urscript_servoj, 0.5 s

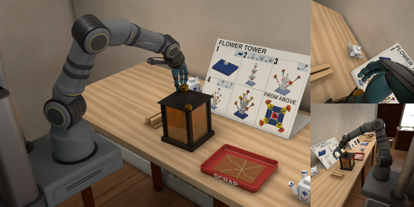R joints 63 24 59 108 0 27 -35, 520 -30 176, 0 0 -100, 92 39 0, 42, tips 11 9 105, 20 64 106, 5 65 106. Torso joints 595. Base. Camera -400 -1030 793, 55 70 -45, 75 -66 -10
servoj([1.1026, 0.4183, 1.0270, 1.8877, -0.0017, 0.4766, -0.6116])
rq_move(121)
set_thumb([0.011, 0.009, 0.105])
set_index([0.020, 0.064, 0.106])
set_middle([0.005, 0.065, 0.106])
set_torso([0.595])
set_base([0.000, 0.000, 0.0000])

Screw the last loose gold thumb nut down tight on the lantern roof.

servoj([1.1765, 0.4239, 1.0576, 1.8986, 0.0222, 0.4897, -0.6715])
rq_move(134)
set_thumb([0.013, 0.013, 0.105])
set_index([0.020, 0.064, 0.105])
set_middle([0.005, 0.065, 0.105])
set_base([0.000, 0.000, 0.0002])
